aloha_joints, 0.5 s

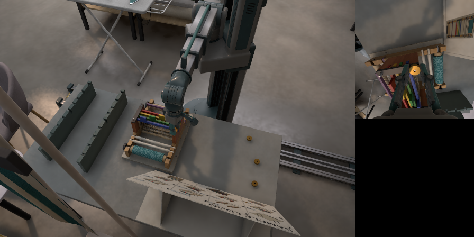R joints -61 95 101 101 0 -95 102, 371 576 178, 0 0 -100, 66 75 0, 25. Torso joints 704. Base. Camera 491 1188 1109, -13 -58 -81, -97 22 -1
[-1.064, 1.664, 0.101, 0.101, -0.004, -1.664, 1.779, 0.26, 0.704, 0.000, 0.000, 0.000]

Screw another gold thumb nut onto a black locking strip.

[-1.064, 1.668, 0.102, 0.102, -0.004, -1.668, 1.798, 0.39, 0.704, 0.000, 0.000, 0.000]
